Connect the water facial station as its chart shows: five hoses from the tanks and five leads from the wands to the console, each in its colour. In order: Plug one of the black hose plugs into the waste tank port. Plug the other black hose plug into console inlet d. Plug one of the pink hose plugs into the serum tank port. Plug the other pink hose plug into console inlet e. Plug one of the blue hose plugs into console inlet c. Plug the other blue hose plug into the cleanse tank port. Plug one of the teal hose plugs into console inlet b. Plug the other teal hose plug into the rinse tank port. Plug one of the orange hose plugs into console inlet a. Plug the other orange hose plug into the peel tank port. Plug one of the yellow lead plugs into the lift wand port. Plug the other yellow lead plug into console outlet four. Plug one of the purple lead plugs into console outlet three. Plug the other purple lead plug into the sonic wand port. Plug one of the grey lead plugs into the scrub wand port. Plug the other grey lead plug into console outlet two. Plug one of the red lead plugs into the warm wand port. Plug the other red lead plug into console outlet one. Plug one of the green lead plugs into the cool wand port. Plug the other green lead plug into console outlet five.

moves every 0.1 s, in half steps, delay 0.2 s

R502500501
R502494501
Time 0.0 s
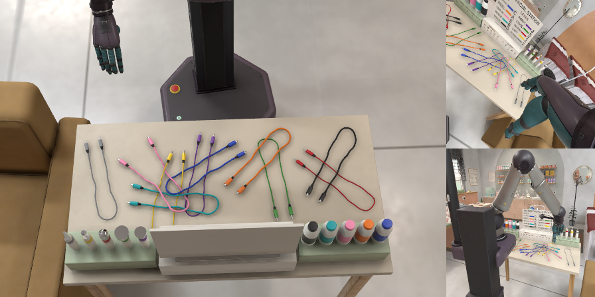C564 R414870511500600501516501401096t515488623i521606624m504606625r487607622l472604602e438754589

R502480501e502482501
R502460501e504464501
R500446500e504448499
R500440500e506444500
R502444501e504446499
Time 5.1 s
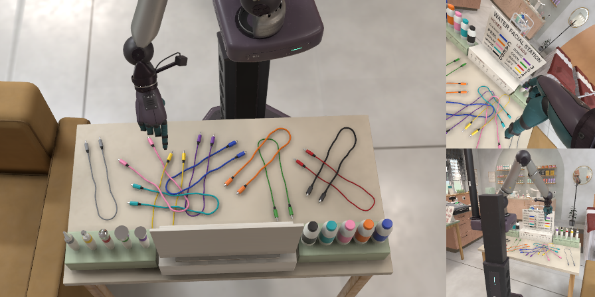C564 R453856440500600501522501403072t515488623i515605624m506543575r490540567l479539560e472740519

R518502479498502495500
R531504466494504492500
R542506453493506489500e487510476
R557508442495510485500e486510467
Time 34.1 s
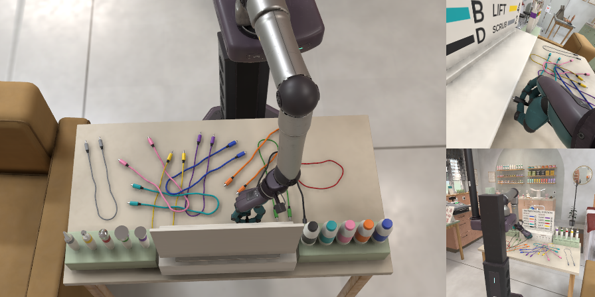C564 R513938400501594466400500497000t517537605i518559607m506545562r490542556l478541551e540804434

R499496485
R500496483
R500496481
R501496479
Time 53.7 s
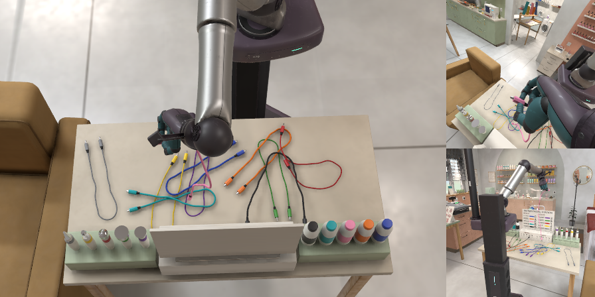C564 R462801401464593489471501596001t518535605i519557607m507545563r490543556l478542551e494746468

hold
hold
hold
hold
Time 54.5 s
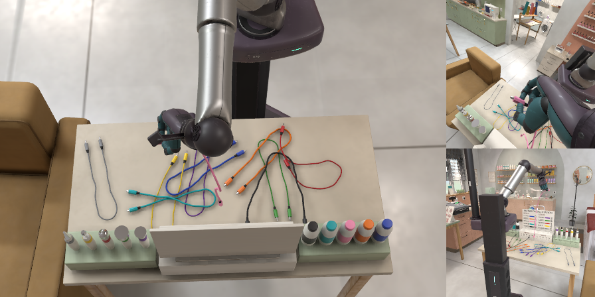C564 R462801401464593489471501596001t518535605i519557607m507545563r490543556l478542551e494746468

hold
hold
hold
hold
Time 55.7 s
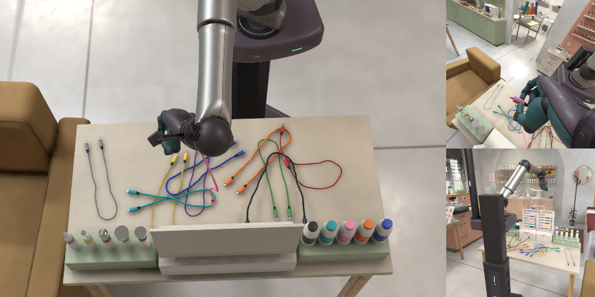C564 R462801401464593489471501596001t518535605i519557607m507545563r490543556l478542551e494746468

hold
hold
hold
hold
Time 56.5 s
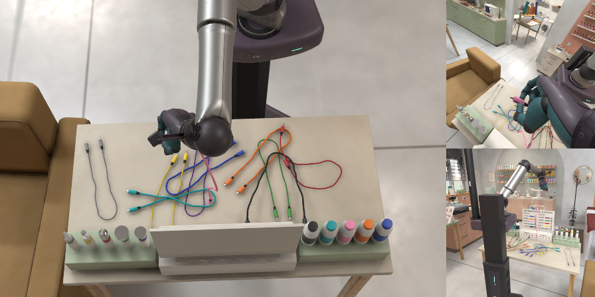C564 R462801401464593489471501596001t518535605i519557607m507545563r490543556l478542551e494746468

hold
hold
hold
hold
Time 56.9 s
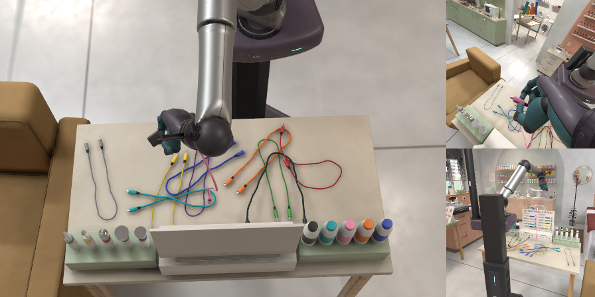C564 R462801401464593489471501596001t518535605i519557607m507545563r490543556l478542551e494746468

hold
hold
hold
hold
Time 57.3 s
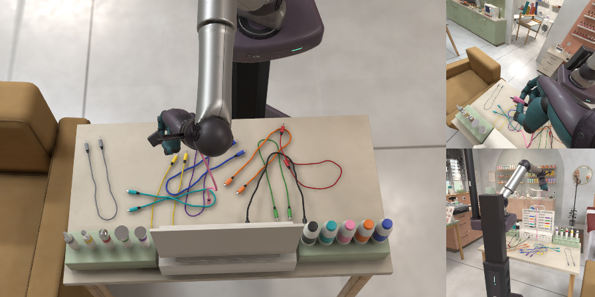C564 R462801401464593489471501596001t518535605i519557607m507545563r490543556l478542551e494746468

hold
hold
hold
hold
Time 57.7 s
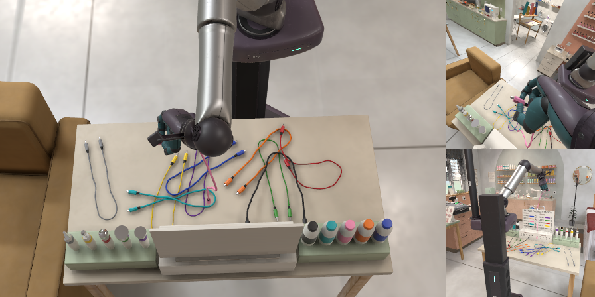C564 R462801401464593489471501596001t518535605i519557607m507545563r490543556l478542551e494746468

R521500514500496500500
R544498526500492500500
R580498543500486500500
R608496555500482500500
R632496566500480500500
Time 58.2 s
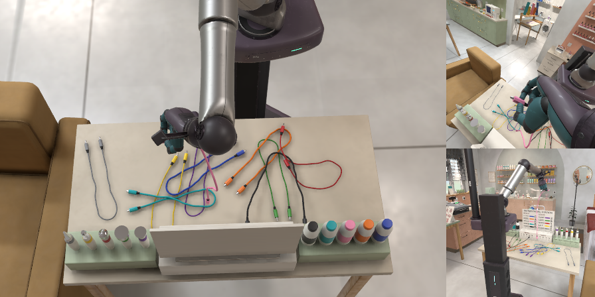C564 R465801402465593488469501595001t518535605i519557607m507545563r490543556l478542551e495745470

R642496572500478500500t503518490i504481486
R645498575501478498500
R645498575501478498500
R647498576501478498500
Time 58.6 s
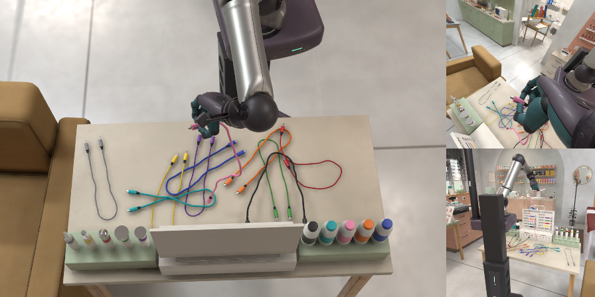C564 R485801412466592484459501591001t518535605i519557607m507545563r490543556l478542551e502736480

R649498576501476498500
R647498576503476499500
R645498575503476499500
R642502572501478498500
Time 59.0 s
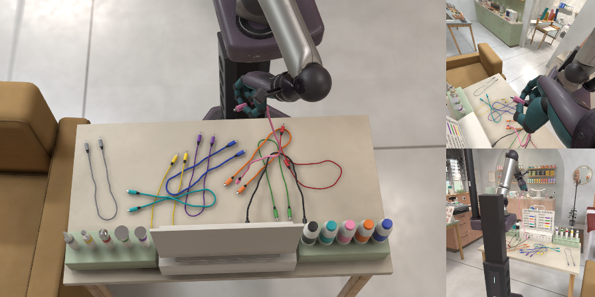C564 R511801424468592479446501584001t518535605i519557607m507545563r490543556l478542551e511730490

R643506570501476498500
R642518565501474498500
R641534563503472499500e532516452
R634558554501472498500e539526431
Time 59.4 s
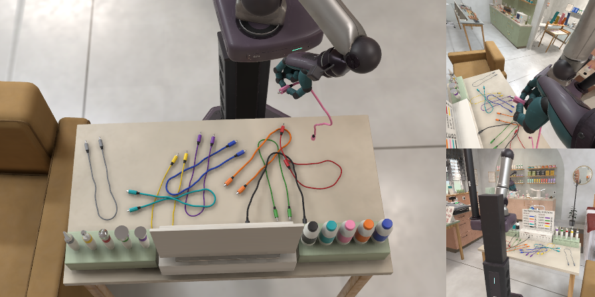C564 R536801436471592475435501576001t518535605i519557607m507545563r490543556l478542551e517729493

R624580546501470498500
R607606534501470498500
R588626523501470498500
R566642506501472498500
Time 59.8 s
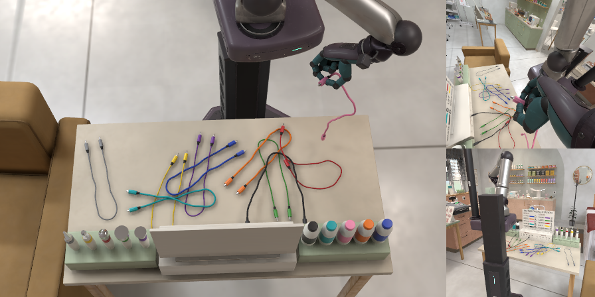C564 R560810446476592470423500564001t518535605i519557607m507545563r490543556l478542551e523732484

R546650495501474498500
R533654484501476498500
R525654477501476498500
R521654471501476498500
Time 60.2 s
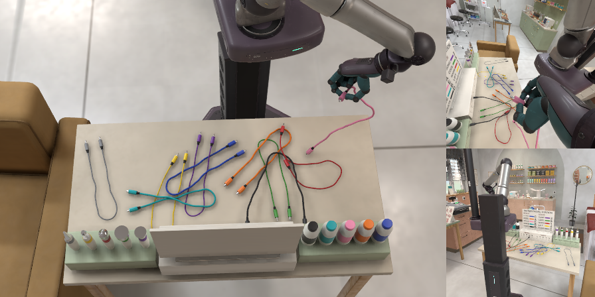C564 R573833447481592467414500550001t519535605i519557607m507545563r490543556l478542551e535742468

R518654466501476498500
R517650459499476497500
R515648452499476497500e549604445
R511648446499476497500
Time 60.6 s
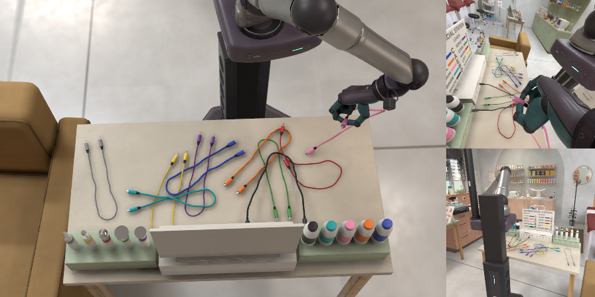C564 R578860442486593465407500538001t519535605i519557607m507545563r490543556l478542551e546757456

R506648441501476498500
R503646433500474500500
R501642430498474499500
R501642426498476499500
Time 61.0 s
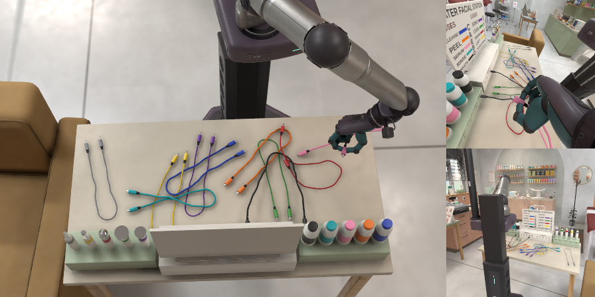C564 R581887433491593464403500525001t519535605i519557607m507545563r490543556l478542551e554775447

R499642425499476497500
R500638423499478497500
R498628427499480497500
R499608436498484499500
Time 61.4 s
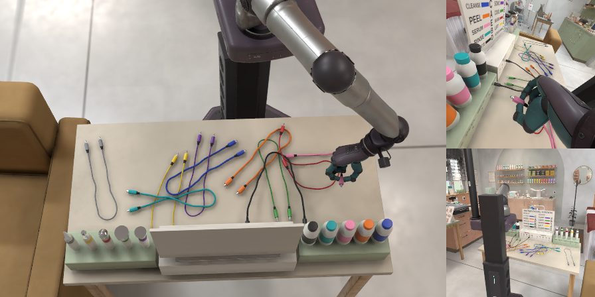C564 R582912421496593463401500510001t519535605i519557607m507545563r490543556l478542551e560795442

R498586446498488499500
R498562457
R499544466
R499524478
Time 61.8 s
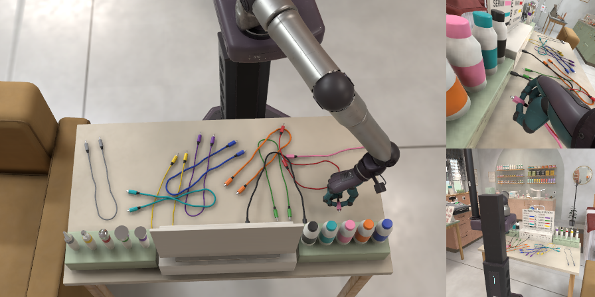C564 R582932410500593463400500500001t519535605i519557607m507545563r490543556l478542551e563813442

R498510489
hold
hold
hold
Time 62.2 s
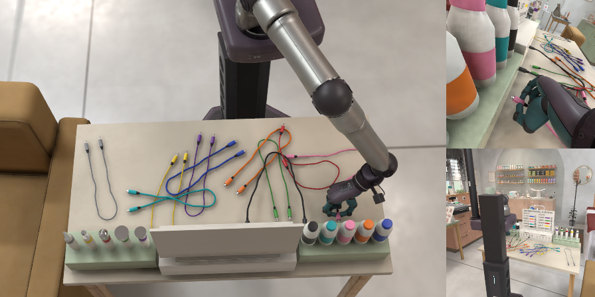C564 R583938405501593462400500499001t519535605i519557607m507545563r490543556l478542551e563819442

hold
hold
hold
R496498501
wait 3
R499500497504496499500
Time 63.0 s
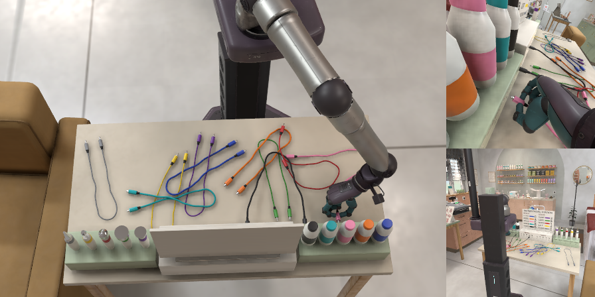C564 R582938405501593462400501499001t519535605i519557607m507545563r490543556l478542551e563819442

R499502496508494501500t501518491i504481485
R498502493508494501500
R498502493
R499500491
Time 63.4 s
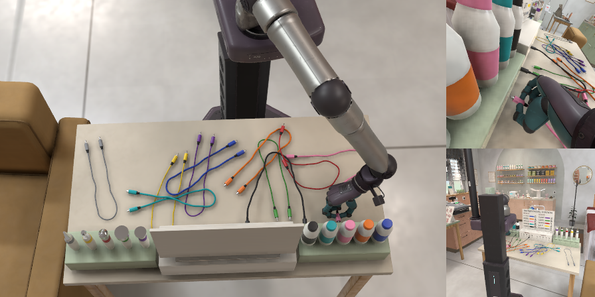C564 R582939404501594465400500497001t518535606i519557607m507545563r490543556l478542551e562819442

R499498491
R496494492
R496490492
hold
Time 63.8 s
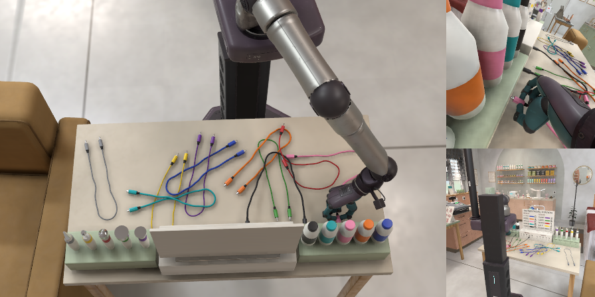C564 R582939403501594466400500496001t518535606i519557607m507545563r490543556l478542551e562820442

hold
hold
R498492493
R500492489
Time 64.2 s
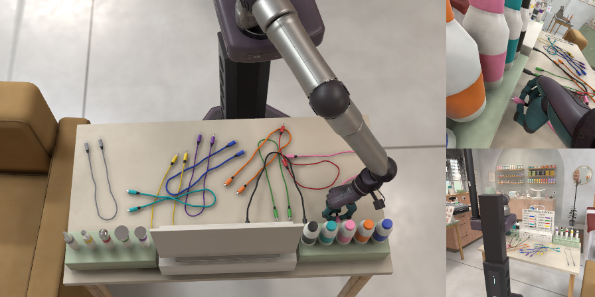C564 R582938402501594466400500496001t517535606i519557607m507545563r490543556l478542551e561819441

R501492485
R501492485
R502492484
R502492482
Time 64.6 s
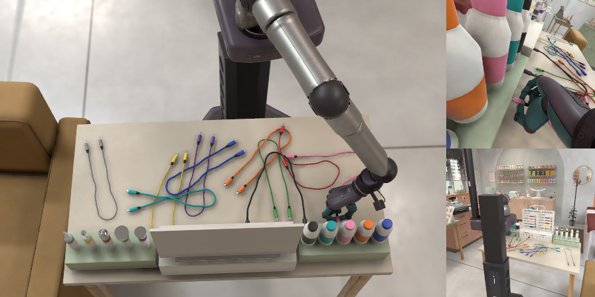C564 R582938402501594466400500496001t517535606i519557607m507545563r490543556l478542551e561819441

R504494478
R503494480
hold
hold
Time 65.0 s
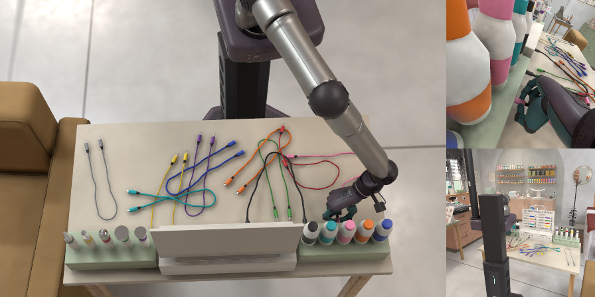C564 R582938400501594467400500496001t516535606i519557607m507545563r490543556l478542551e561820441

R501494490
R500494494
R500494500t505518490
R498496506
hold
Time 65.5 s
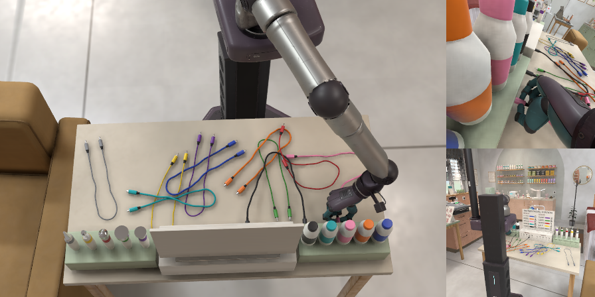C564 R582938400501594466400500496001t516535606i519557607m507545563r490543556l478542551e561820441

R499496504
hold
hold
Rt502510496i501489494
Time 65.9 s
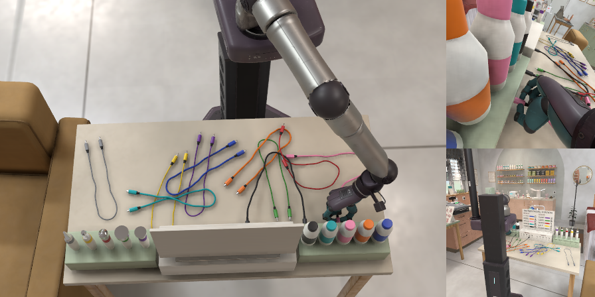C564 R582938401501594466400500496001t517535606i519557607m507545563r490543556l478542551e561819441

Rt499500500i500499500
Rt500498500i501502500
Rt500496501i500504500
Rt500493499i500508499m500499503r500499502l500499501
